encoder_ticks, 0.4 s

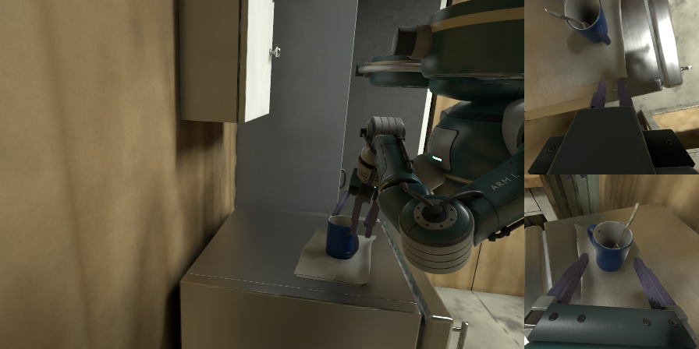R joints -31 41 24 116 100 -69 109, 261 -206 88, 38 76 -53, 89 -45 0, 80. L joints 55 25 -56 125 71 -100 -16, 263 12 143, 3 -34 -94, -98 17 -10, 20. Torso joints 602. Camera 369 720 422, 15 -96 -24, -98 -17 4
1700,2511,2320,3371,3181,1257,3290,80,2670,2338,1408,3470,2851,910,1862,20,602

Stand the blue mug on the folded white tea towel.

1595,2511,2504,3371,3285,1157,3243,80,2670,2338,1408,3470,2851,909,1862,20,602
